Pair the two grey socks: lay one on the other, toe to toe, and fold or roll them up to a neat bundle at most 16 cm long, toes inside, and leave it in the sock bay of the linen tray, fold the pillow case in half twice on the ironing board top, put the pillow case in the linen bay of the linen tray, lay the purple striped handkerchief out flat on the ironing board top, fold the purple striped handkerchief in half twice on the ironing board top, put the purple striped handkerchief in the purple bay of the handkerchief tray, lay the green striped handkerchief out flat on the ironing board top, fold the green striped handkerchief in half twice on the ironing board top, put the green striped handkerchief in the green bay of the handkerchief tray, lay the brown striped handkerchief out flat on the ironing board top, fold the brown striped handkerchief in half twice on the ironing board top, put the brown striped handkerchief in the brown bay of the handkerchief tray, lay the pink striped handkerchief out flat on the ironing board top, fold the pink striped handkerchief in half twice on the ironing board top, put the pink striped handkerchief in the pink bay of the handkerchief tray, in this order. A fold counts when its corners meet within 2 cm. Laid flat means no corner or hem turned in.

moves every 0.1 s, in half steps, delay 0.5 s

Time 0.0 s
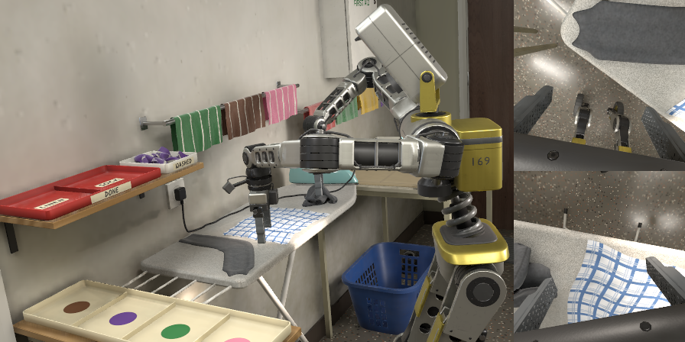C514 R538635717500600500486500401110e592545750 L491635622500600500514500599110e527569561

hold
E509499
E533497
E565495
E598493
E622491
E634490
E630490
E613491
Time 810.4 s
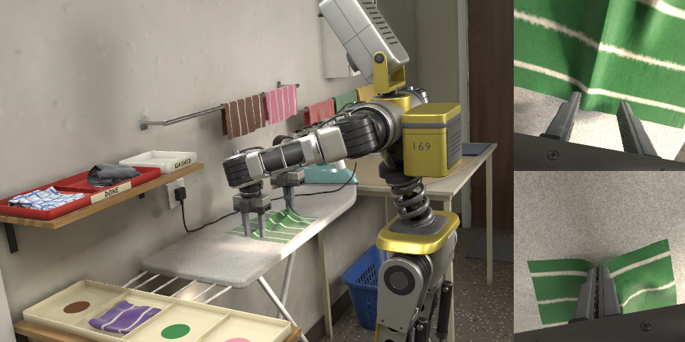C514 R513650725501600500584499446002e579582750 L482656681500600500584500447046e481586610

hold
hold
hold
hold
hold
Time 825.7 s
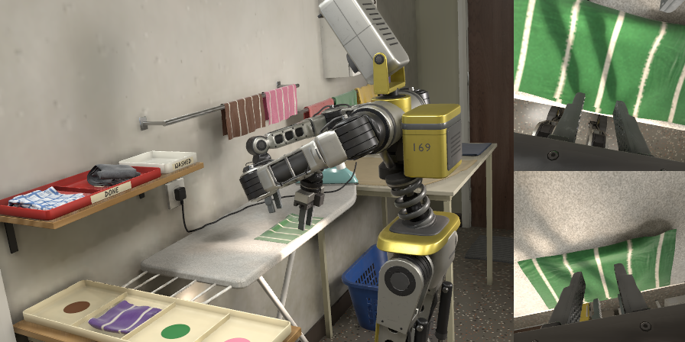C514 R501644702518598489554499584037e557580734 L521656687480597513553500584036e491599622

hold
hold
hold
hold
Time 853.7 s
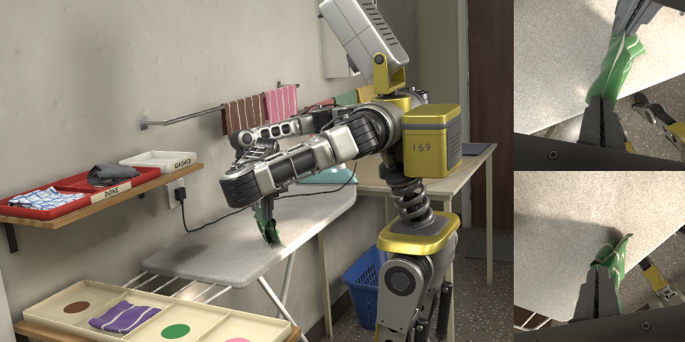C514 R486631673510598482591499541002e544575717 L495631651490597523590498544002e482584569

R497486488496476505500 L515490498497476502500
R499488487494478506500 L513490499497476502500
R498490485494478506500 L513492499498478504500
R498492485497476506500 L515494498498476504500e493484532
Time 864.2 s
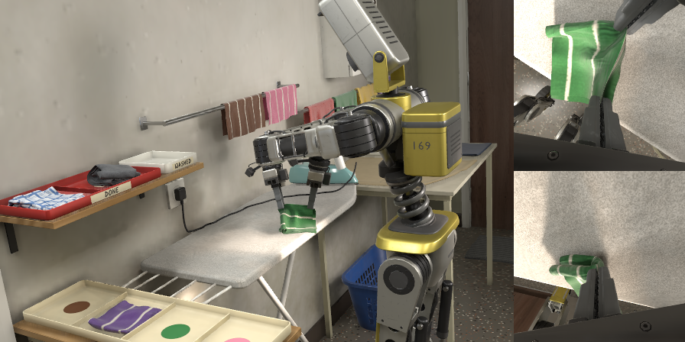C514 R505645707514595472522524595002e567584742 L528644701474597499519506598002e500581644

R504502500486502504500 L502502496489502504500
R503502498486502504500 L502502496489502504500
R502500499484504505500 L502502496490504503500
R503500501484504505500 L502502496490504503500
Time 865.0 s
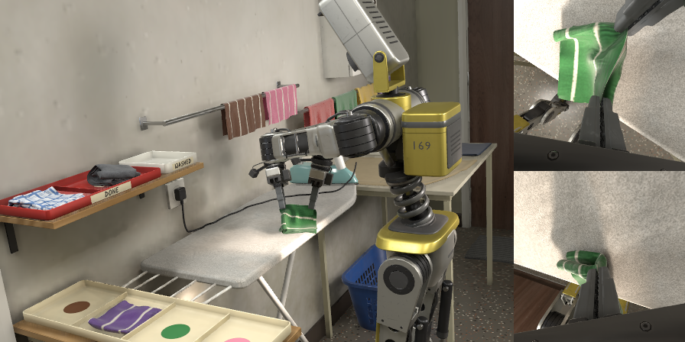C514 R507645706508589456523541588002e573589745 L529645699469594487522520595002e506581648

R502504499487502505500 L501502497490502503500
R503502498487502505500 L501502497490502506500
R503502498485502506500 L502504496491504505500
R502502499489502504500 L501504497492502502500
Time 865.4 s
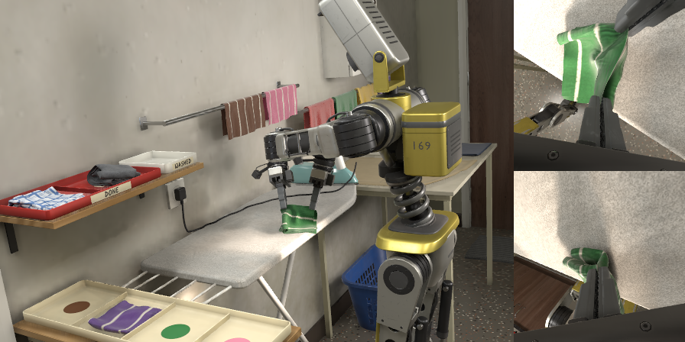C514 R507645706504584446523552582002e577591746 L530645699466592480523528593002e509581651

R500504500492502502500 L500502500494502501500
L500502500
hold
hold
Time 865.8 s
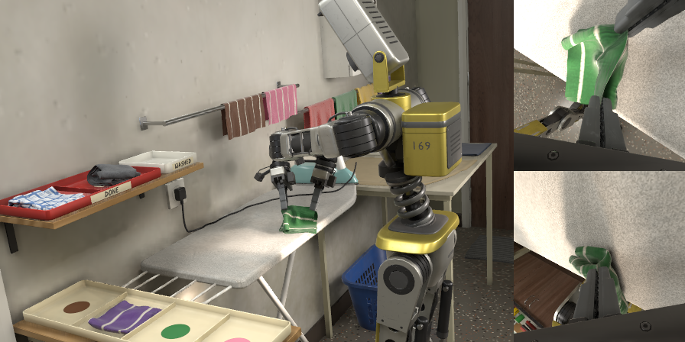C514 R508646706500578437522561576002e580594746 L530646698462589474524536590002e513582653

R501498502 L502498503502500499500
R503498505502500499500 L504498507504500500500
R506498510505498497500 L506496510506500499500
R508498514505498497500 L507494512506500499500e502490503
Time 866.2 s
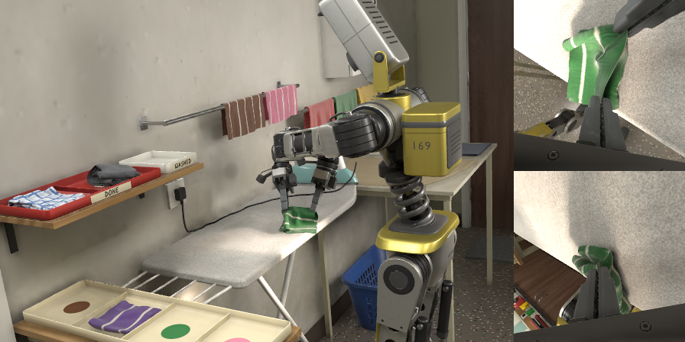C514 R508646706498574433522566572002e581596746 L530647698461588472525539589002e514582654

R506498515505500497500 L508494514508498498500
R505498516506500499500e501486506 L509496516508498498500
R505498516506500499500 L506496515507500496500
R506498515506500499500 L508496514507500496500
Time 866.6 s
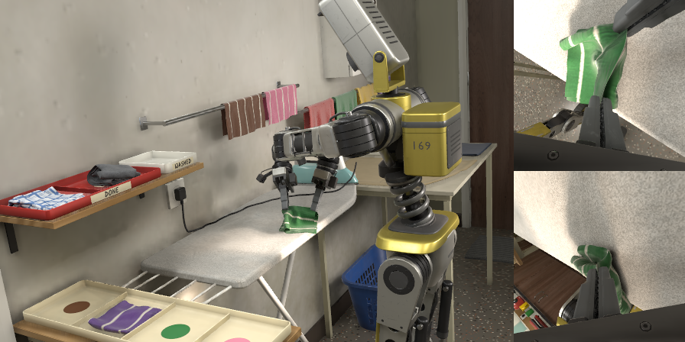C514 R509646707499576435522564574002e581595746 L531646699462589474525537590002e514582654

R506496515506500499500 L508498514508500498500
R505496513505498497500 L509498516508500498500
R507498512505498497500 L508498514508500498500
R507498512506500499500 L507498512506500499500
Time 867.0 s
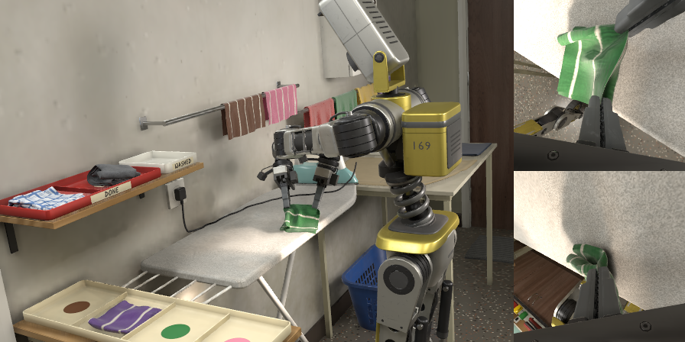C514 R510646711500578438523560576002e581593748 L532645703464591479525531592002e514580654

R507498512 L506498510503500498500
R504500511502500499500 L504498507503500498500
R501500506502500499500 L502500503
L500500500
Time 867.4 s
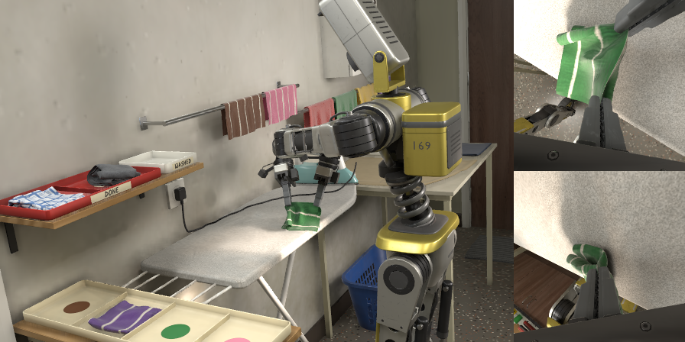C514 R512645713502581441524557579002e582591748 L534645706465592485525525594002e515580655

hold
hold
R502500499 L503500498
R503502498 L505502497
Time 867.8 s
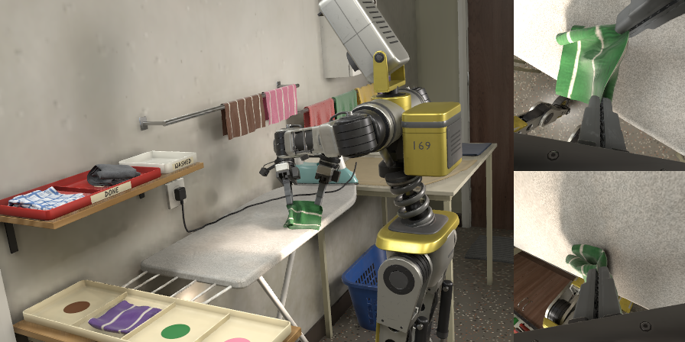C514 R513645716502582443524555580002e583590749 L535644708466593487525522594002e515580655

R507502496502498499500 L508502498e502512499
R508502493 L510502497500498500500
R508500493502498499500 L511502496500496500500e503518498
R508500493503498501500 L511502496502496499500
R508500491503496501500 L510502497502496499500
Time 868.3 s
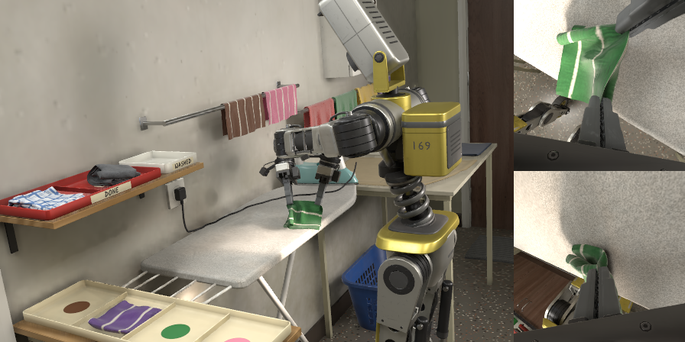C514 R513645715502582443524554580002e583591749 L535644707466593487525522594002e515580655

R508502493502496499500e500492500 L510502497502496499500e503512498
R506502494502496499500 L510502497502496499500
R502500496 L506500499
R502502499502498499500 L504500500
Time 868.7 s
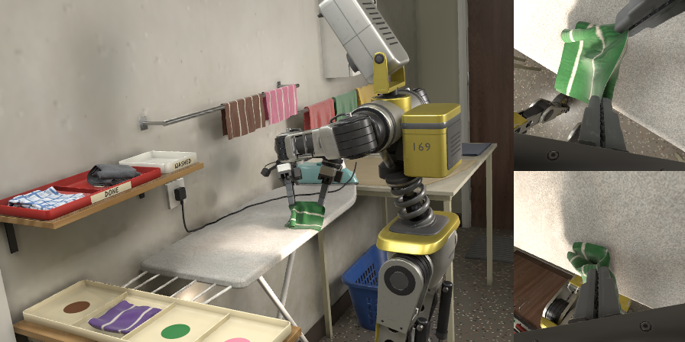C514 R515645714504583445523553582002e584591750 L537645706466593487523522595002e516584655

hold
R500500500500500500500
hold
R500500500500500500515 L500502500500500500514
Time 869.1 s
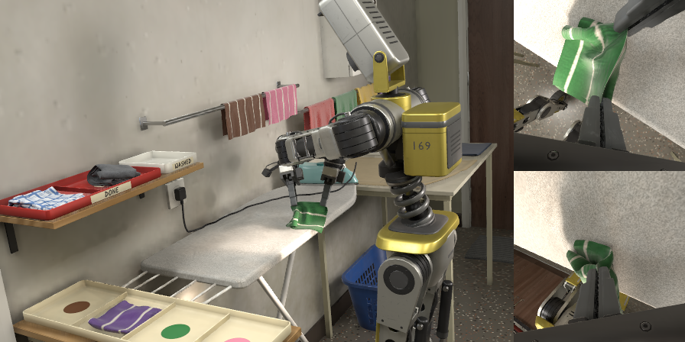C514 R516645712505584446521552583002e584590750 L539645706467594487521521596002e516585654

R498502501500500500508 L500504500499498498508
R498504501501500502510 L500506500499498498508e502512496
R500508500 L500508500
R503508501500500500516 L500508500501500502510e502518496
hold
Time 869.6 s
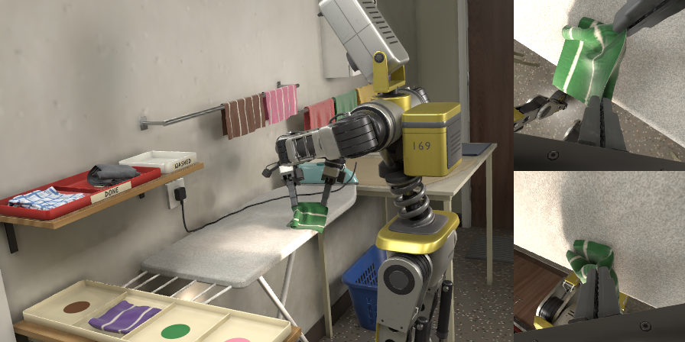C514 R517646712506584446521551583002e584590750 L539645706467594487521521596005e516585654

hold
R500500500
hold
hold
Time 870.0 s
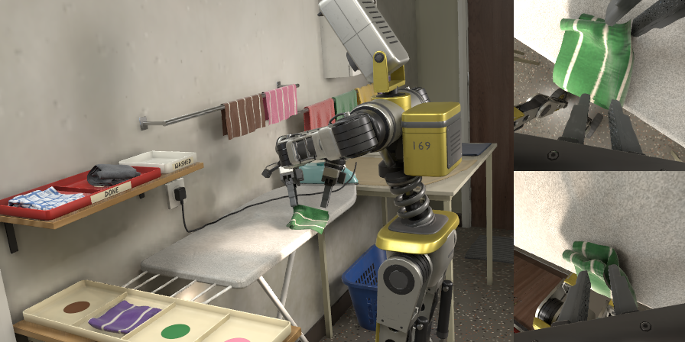C514 R516647712505584447521551583034e584591750 L539647706468594487521521596034e517588654

hold
R502492503 L500494500
R504484507 L501484502
R503478510 L501476502
R500476512 L501472502
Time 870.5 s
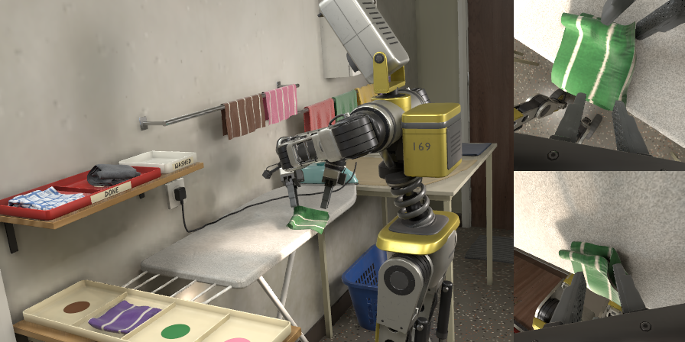C514 R517647713505584447521551583034e585591750 L540647706467594487521521596034e517589654

R500472512502502499500 L503472501502502499500
R499472510503504498503 L502472499503504498500
R497472506509506495500 L501474497503506498500e484478496
R494472506514508492494 L500476493504510495500
R494476506518510492500 L500478488506512494500e470472487
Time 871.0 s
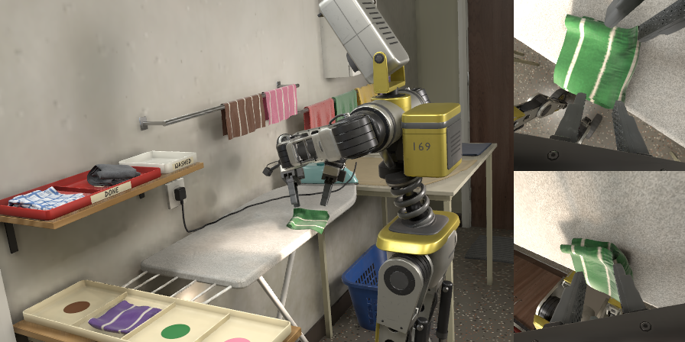C514 R517644714505584447521551583034e585589751 L540643706467594487521521596034e517587654

R492480507518512492500 L498482485506512494500e467466487
R494488506516510491500 L497490483505510497500
R495496503510506494500 L499498487503508498500
R497498502506504499500 L499500494
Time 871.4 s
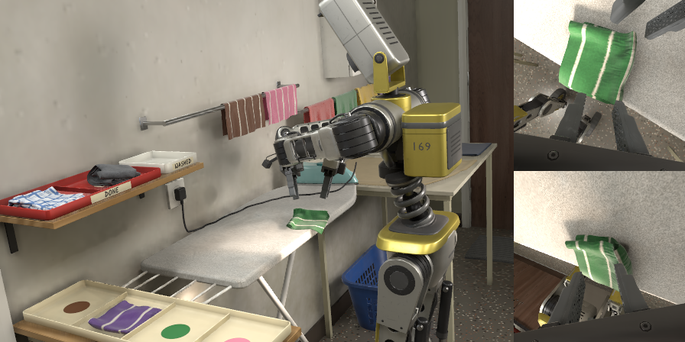C514 R517637716506587451525546585037e585585752 L540637706468594491525518595034e513583653

R500500500502502499503
R500500500500500500500
R500500500500500500497
hold
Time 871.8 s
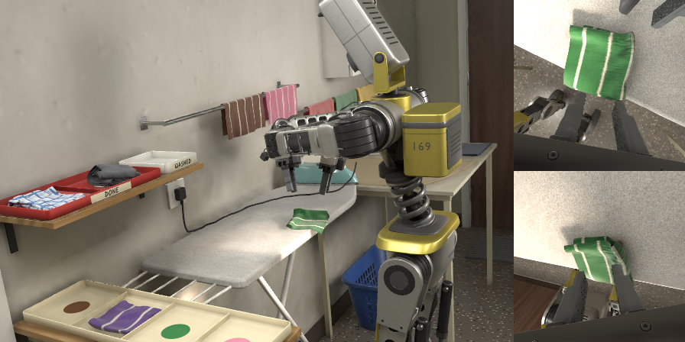C514 R515634717508592461534534588031e582582751 L540634702471596497533513593034e507579650

hold
L494500494500508504500
L487500489499516510500
L479500484497522515500
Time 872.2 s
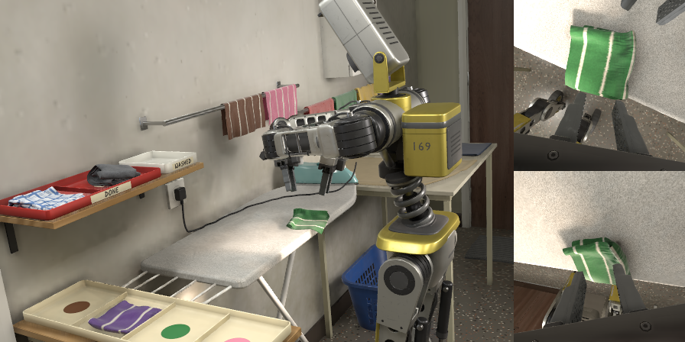C514 R515634718508593463536532588031e581582751 L540634702471596498534512593034e507579650

L476500479498526520500
L475502477499528522500
L476502479499528522500
L478502478496528521500
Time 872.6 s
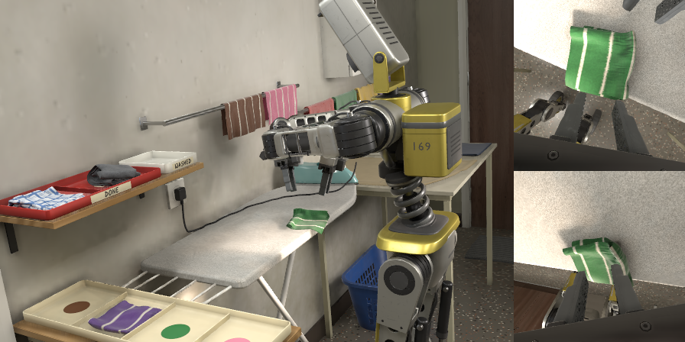C514 R515634718508593463536532588030e581582751 L539634701469595499538513592034e506578649

L480502477496528521500e493476495
L484502477499528522500
L485502478499528522504
L484502479498528520500
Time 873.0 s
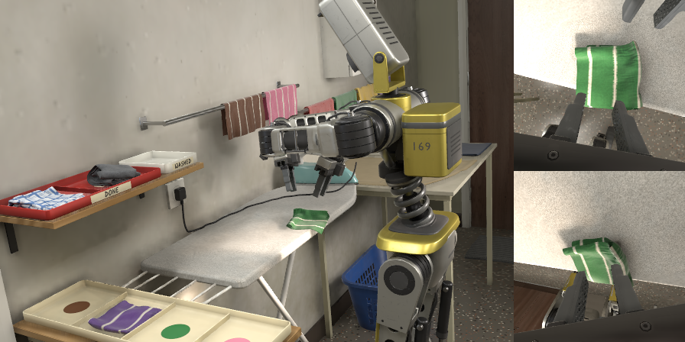C514 R515634718508593463536532588030e582582751 L534634697455589506553521582034e503575648

L485500481498528520500
L486502480497528523500
L487502482497528523500
L487502485498528520500
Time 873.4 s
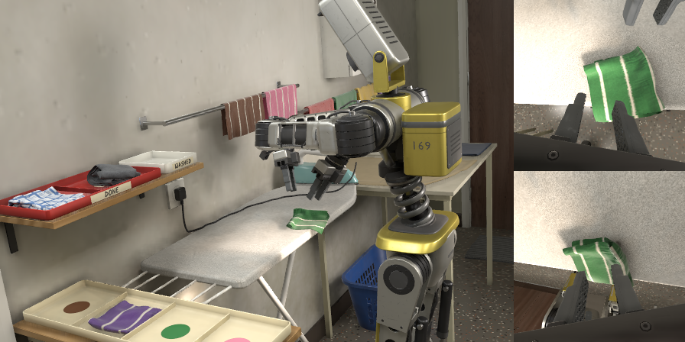C514 R515633718508593463536532588030e582581751 L530635692444581515565533568034e501571647

L487502485498526520503
L489504485499526522500
L491504489499528522495e512480509
Re500496500 L494504490498528520500
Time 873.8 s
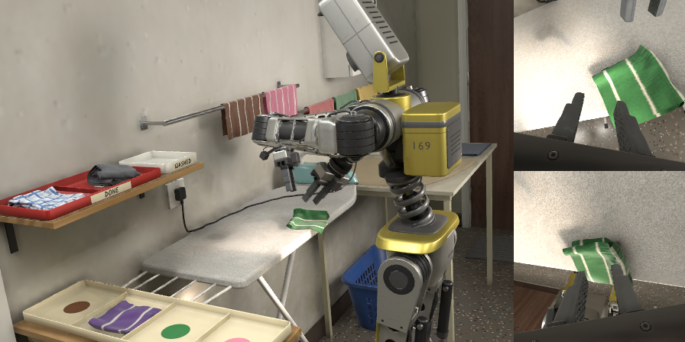C514 R515634718508593463536532588030e581581751 L526635687435571527572545552038e501567646

L494504490496528521500
L495504491497528523500e505504504
Re500500500 L498506492499528522500e496518498
L498504492498528520500e494518497
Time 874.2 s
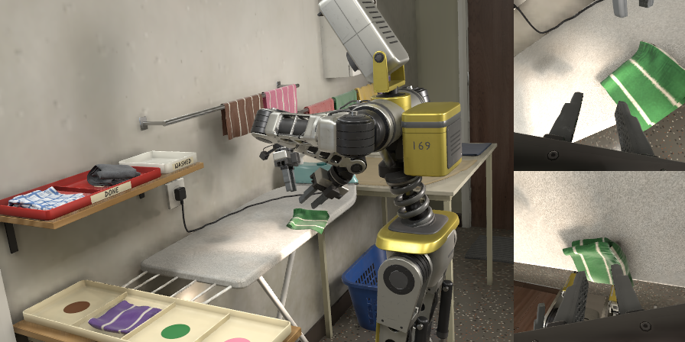C514 R515634718508593463536532588030e581582751 L524636684432561540573558536041e502563647

L501506490498528520505e496518498
L503510489498528520500e496524498
L503510489499528522500e496524498
Re500498500 L506512490499528522497e494528494
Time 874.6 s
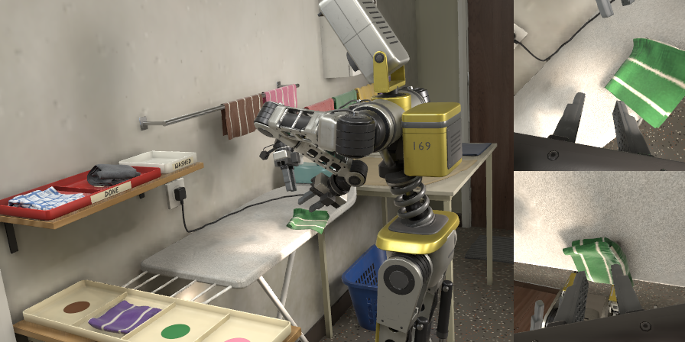C514 R515634718508592463536532588030e581581751 L523637682433551554569570519036e504564648

L508514493497530523500e467550466
L508514491498530520500e440576428
L508516486498528520500e437584407
L507514489499528522500e450570404
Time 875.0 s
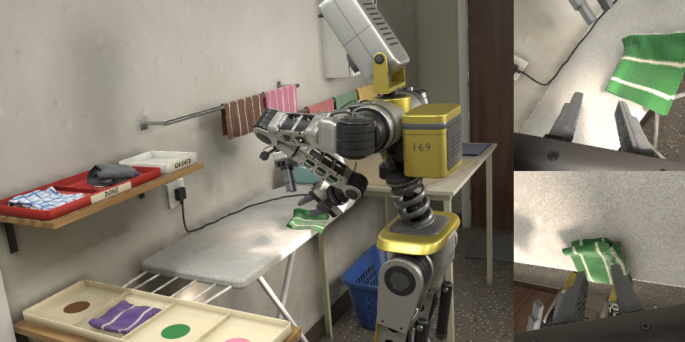C514 R515633718508593463536532588030e581581751 L523638680439542567559581503041e503568648

L508514491499528522500e463554411
L509516492499530522500e471542417
L509516495499530522505e478530425
L509518495499530522500e482522432
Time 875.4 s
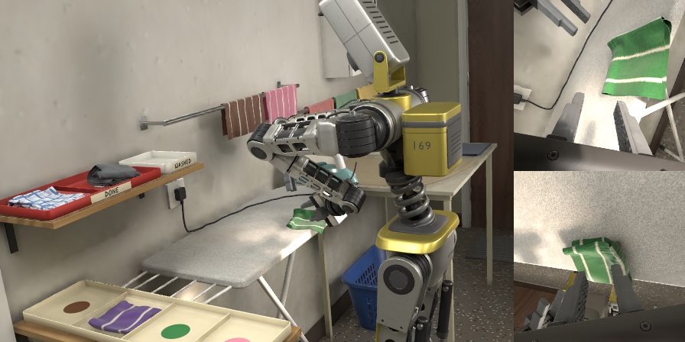C514 R515634718508593463536532588030e581581751 L525642677450534579545589490038e492582635

L509518495499530522497e486514439
L511520498498528520500e490508450
L511520503498528520500e492502463
L513524506499530522500e495502475
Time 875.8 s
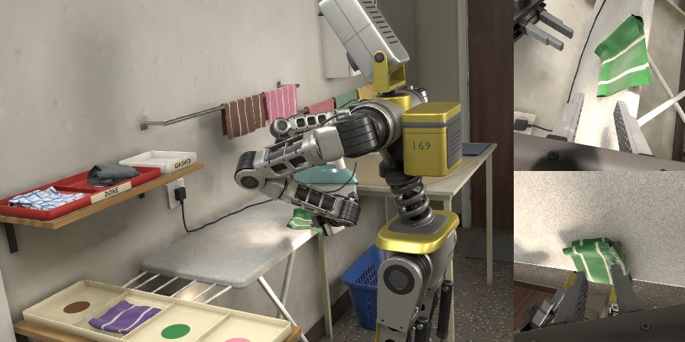C514 R515634718508593463536532588030e582581751 L526645676463528588526595481038e486592616

L515528510498528520500e499504487
L515534519498524517500e504512495
L514538524498518513500e511522498
L509532520500510507500
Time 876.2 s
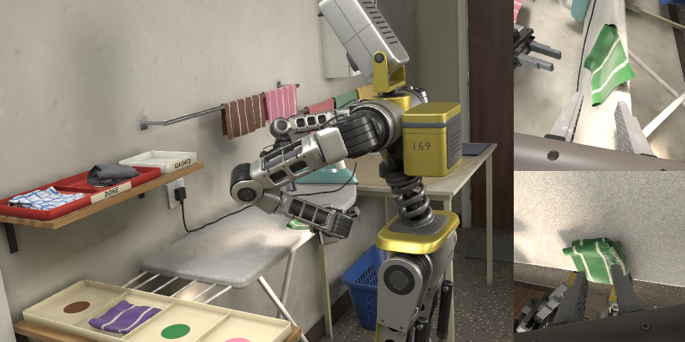C514 R515633718508593463536532588030e581580751 L529649675478525594505597476040e483595605

L505520516e508518498
hold
L501502502
hold
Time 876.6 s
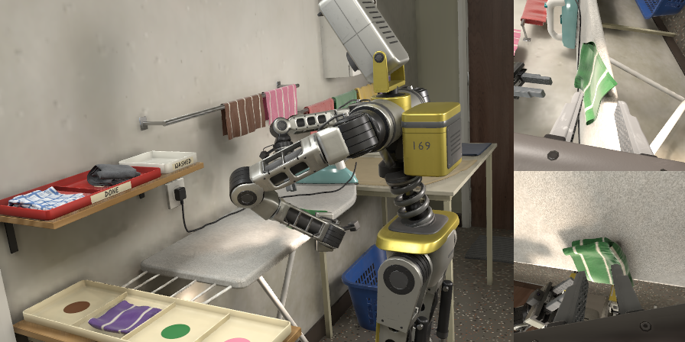C514 R515634718508593463536532588030e581581751 L532656678494524597486596476040e484598603

hold
L501500502498500501504e500504493
L501500506
L502498511e502508492
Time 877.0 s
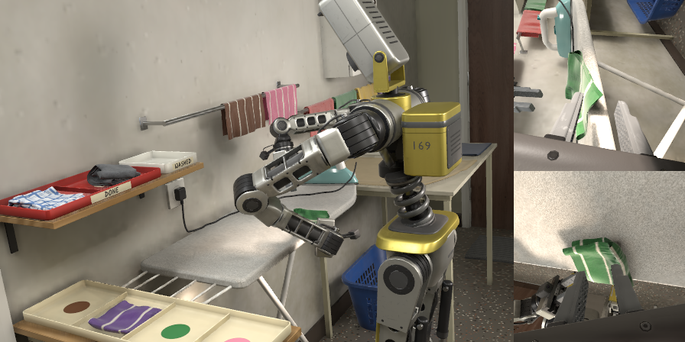C514 R515634718508593463536532588030e581581751 L533660681496524597484596476040e485600603

L502498515
L502500515e506510494
L505500516
L502500515e506510494
L503498517
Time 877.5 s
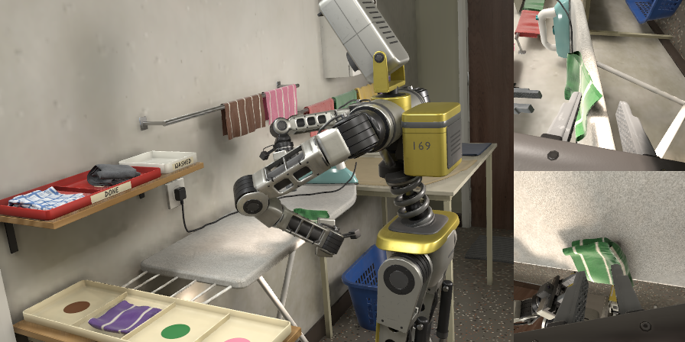C514 R515634718508593463536532588030e581581751 L533660682496524597483595475044e486601602

L500498516e506510494
L502498515500500500496
L502496511e505510493
L504490507500500500491
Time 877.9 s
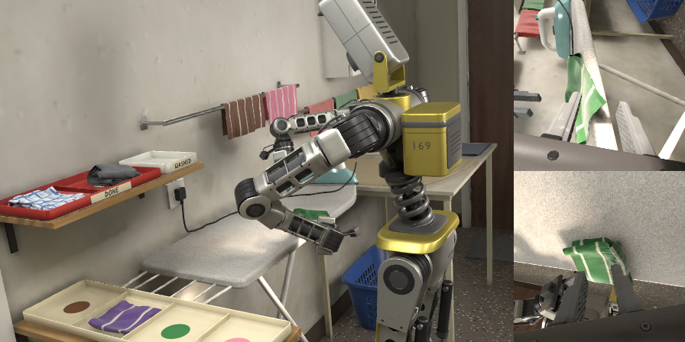C514 R515633718508593463536532588030e581580751 L534660685496524597483595475044e487604601

L503488501e500504484
L501486497500500500495
L501488495e500504479
L501490497
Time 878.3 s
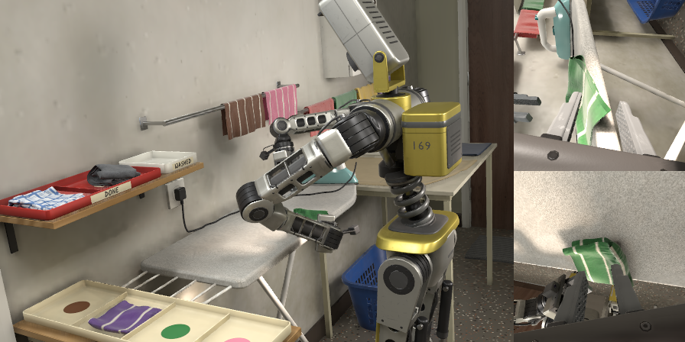C514 R515634718508593463536532588030e581581751 L534659689496524597483595475040e488606600

L501496497
hold
hold
L500500504502500499494
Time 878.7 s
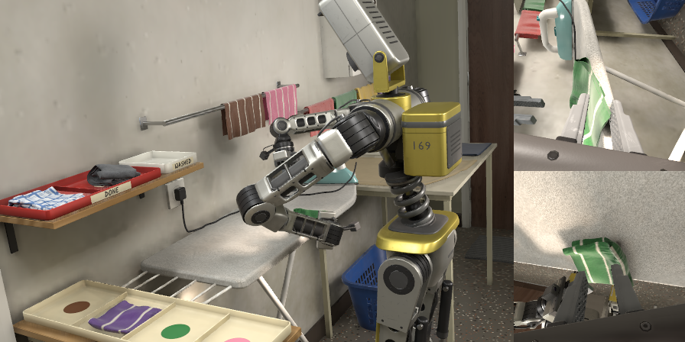C514 R515634718508593463536532588030e581581751 L535656689496525597483595475026e488606597

L501502509501500497485
L499506505
L497510499500500500489
L496512498
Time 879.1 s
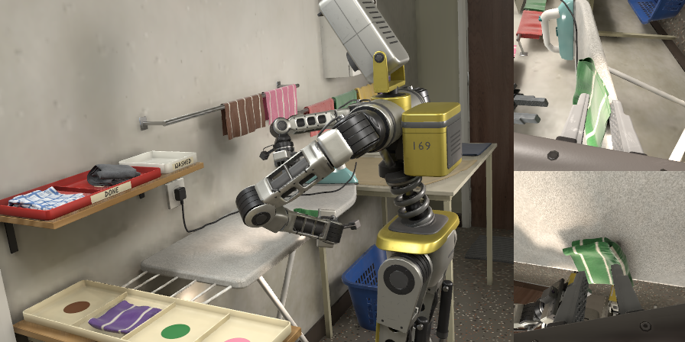C514 R515634718508593463536532588030e581581751 L535656689496525597483595475026e488606596

L496512498
L496510498
hold
hold
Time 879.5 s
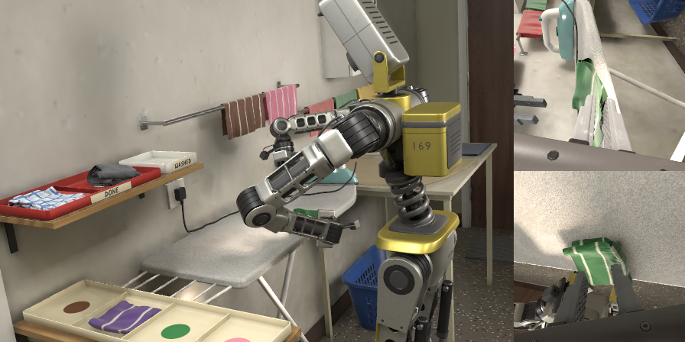C514 R515634718508593463536532588030e581581751 L534657690496524597484596476002e488607597

L497504499496498500500
L497500499
L496494498496498500500
L497488499496498500500
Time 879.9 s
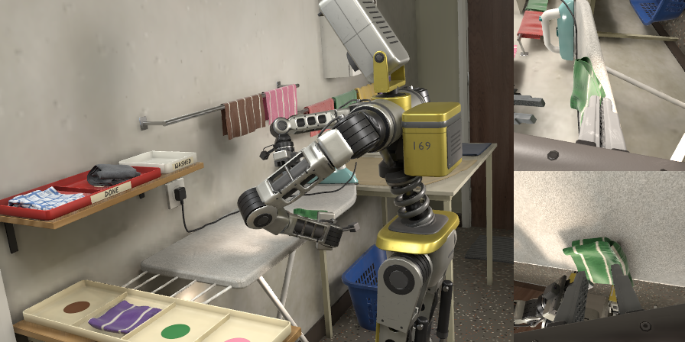C514 R515633718508593463536532588030e581581751 L534657690496523597484596477002e489608596

L500486504
L503486512
L505492516
L504498519
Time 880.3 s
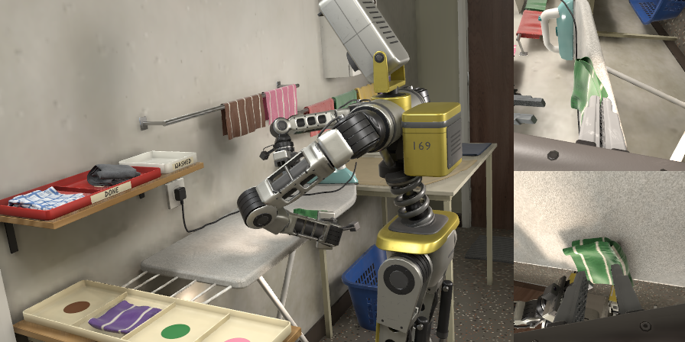C514 R515634718508593463536532588030e581581751 L534657689496524597484596475002e488607596

L504500514
L502502508
hold
L501500502
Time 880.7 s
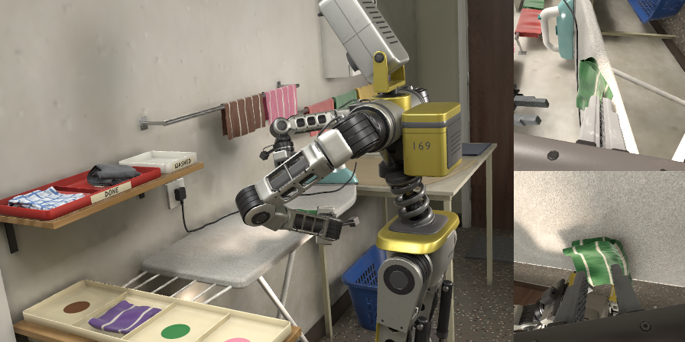C514 R515634718508593463536532588030e581581751 L534654691495526596484595474002e488606598

hold
hold
L500496500502500499514
L501492502503502501512
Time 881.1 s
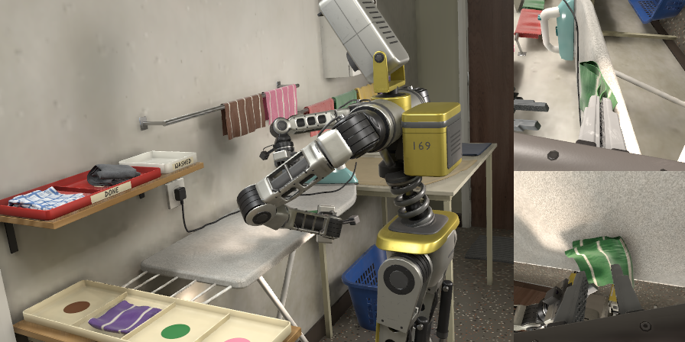C514 R515634718508593463536532588030e581581751 L535654694495526597484595474002e489607600

L499492503
L499494503
L500496500
L500496500
L500498500
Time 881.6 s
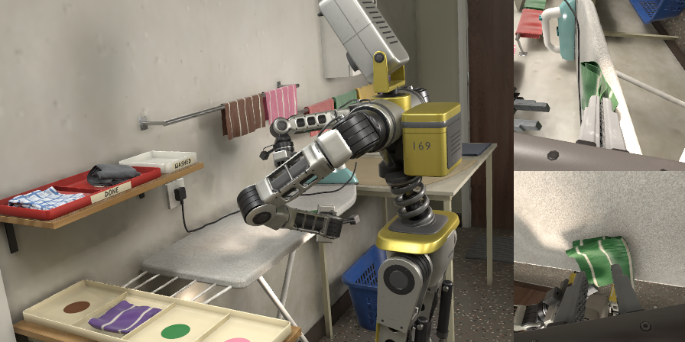C514 R515634718508593463536532588030e581581751 L535653694496525597484595475014e488607600

L500500500500500500505
hold
L500500500500500500497
hold
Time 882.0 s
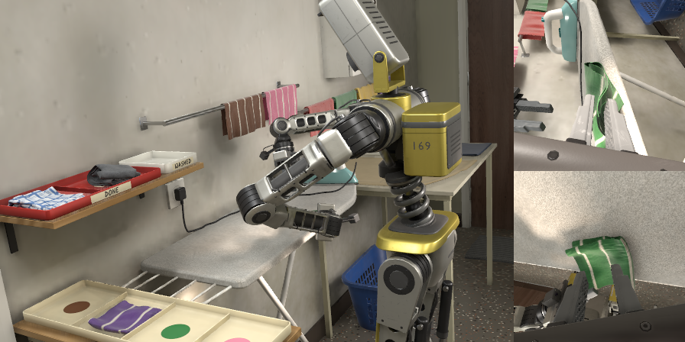C514 R515634718508593463536532588030e581581751 L535652694496524597483595475014e488606600

hold
hold
L501500495
L505498488
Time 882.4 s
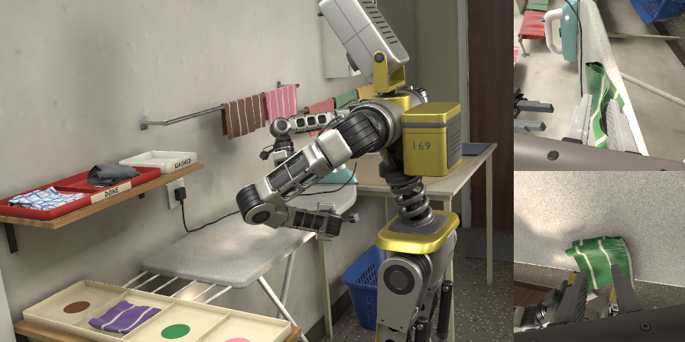C514 R515634718508593463536532588030e581581751 L535652694496524597483595475016e488606600

L504498484502498499505
L503498482501498497504
L504498479
L501498478
L500500479
L501500481501500502505
